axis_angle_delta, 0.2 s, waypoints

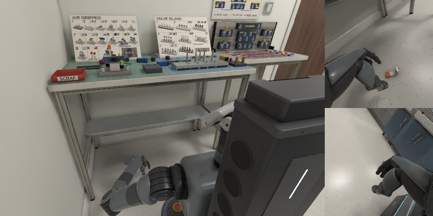R 276 -449 381, 0 0 -100, -79 -61 0, 36, tips 17 21 124, 26 73 124, 6 73 124, -13 40 67. L 544 226 94, -20 -23 -95, -88 46 7, 40, tips 17 -8 124, 27 -85 125, 6 -44 75, -13 -40 67. Base. Camera -317 320 1104, 85 -21 -48, -24 -97 1

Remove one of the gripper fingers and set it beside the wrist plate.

right position: 0.0 0.0 0.0; gripper: 3.6; thumb: 0.0 0.0 0.0; index: 0.0 0.0 0.0; middle: 0.0 0.0 0.0; ring: 0.0 -0.1 0.0
left position: 1.4 0.1 -2.3; rotation: -0.84 0.34 -0.42 13.1; gripper: 2.8; thumb: 0.0 -0.6 0.0; index: -0.1 1.2 0.0; middle: 0.0 0.0 0.0; ring: 0.0 0.1 0.0
base: 0.0 0.0 0.0
